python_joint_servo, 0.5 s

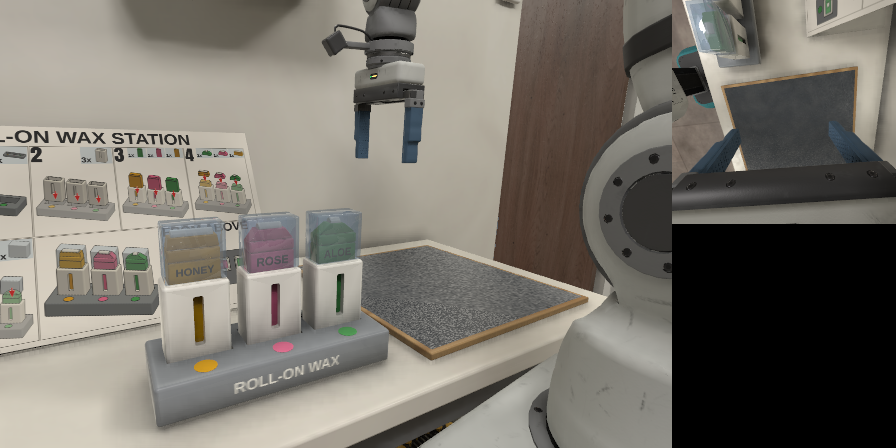R joints 19 7 114 0 59 -99, 462 -135 242, 0 0 -100, 99 -16 0, 110. Torso joints 480. Camera 27 303 261, 76 -61 -21, -62 -78 3
arm.servo_j([0.324, 0.122, 1.986, 0.000, 1.033, -1.736])
arm.gripper.move(0.110)
torso.move(0.480)

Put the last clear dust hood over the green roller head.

arm.servo_j([0.350, 0.146, 1.955, -0.005, 1.038, -1.760])
